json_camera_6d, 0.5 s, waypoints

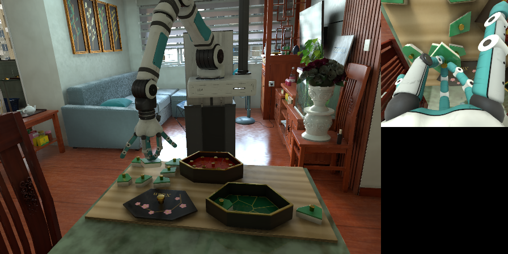R -149 108 959, 4 95 31, 37 28 -89, 11, tips 0 -14 147, 106 -34 136, 8 11 147, -8 11 147, -102 -33 138. Base. Camera 514, -5 -95 -31
{"arm": {"position": [-0.149, 0.108, 0.959], "rotation": [0.930, -0.153, 0.335, 0.366, 0.278, -0.888], "gripper": 0.011, "thumb": [0.000, -0.014, 0.147], "index": [0.106, -0.034, 0.136], "middle": [0.008, 0.011, 0.147], "ring": [-0.008, 0.011, 0.147], "little": [-0.102, -0.033, 0.138]}, "base": [0.000, 0.000, 0.000]}

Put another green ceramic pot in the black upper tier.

{"arm": {"position": [-0.055, 0.127, 0.881], "rotation": [0.915, 0.077, -0.395, -0.399, 0.301, -0.866], "gripper": 0.000, "thumb": [0.000, -0.010, 0.145], "index": [0.107, -0.034, 0.135], "middle": [0.006, 0.009, 0.145], "ring": [-0.006, 0.008, 0.145], "little": [-0.102, -0.033, 0.138]}, "base": [0.000, 0.000, 0.000]}
